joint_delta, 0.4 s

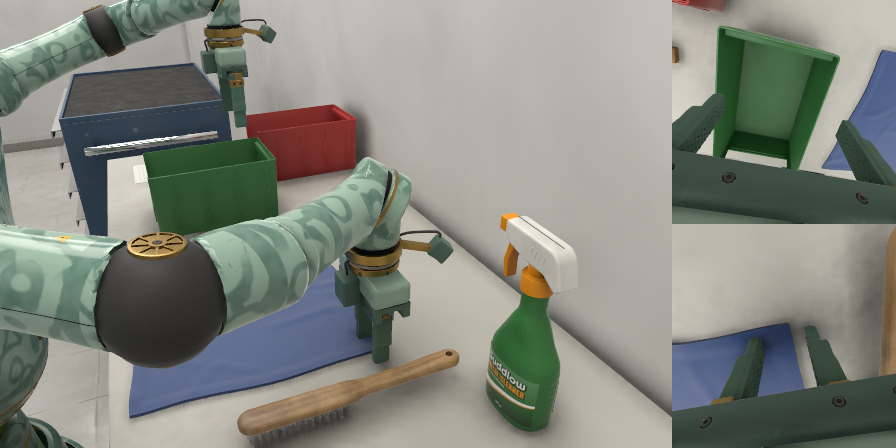R joints 95 39 -92 79 119 -100 70, 580 -253 894, 0 2 -100, 0 -100 -2, 41. L joints 116 43 -87 92 149 -129 97, 518 234 1088, 0 0 -100, 0 -100 0, 110. Torso joints 278. Camera 349 -750 1351, 31 83 -46, 93 -36 -3

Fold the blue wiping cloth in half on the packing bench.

R498493493497497498510492 L501495499495500499500500 T499
